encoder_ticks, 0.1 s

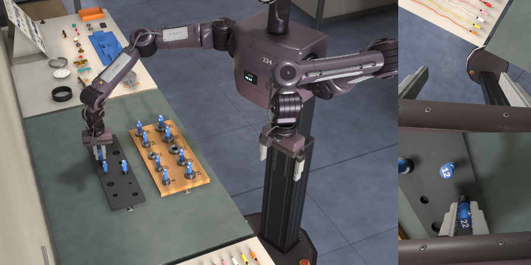R joints 84 49 -113 57 -63 11 47, 546 -442 44, 0 0 -100, 82 -57 0, 17. L joints 162 47 -147 108 -84 41 130, 429 321 400, 0 0 -100, 0 -100 0, 110. Torso joints 878. Base. Camera 1320 921 1350, -55 -56 -62, -71 70 -1
3000,2605,758,2702,1328,2176,2580,17,3893,2586,379,3276,1092,2511,3522,110,878,0,0,2048

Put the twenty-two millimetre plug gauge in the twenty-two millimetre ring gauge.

3045,2646,773,2775,1282,2152,2595,0,3895,2587,378,3278,1091,2511,3522,110,879,0,0,2048
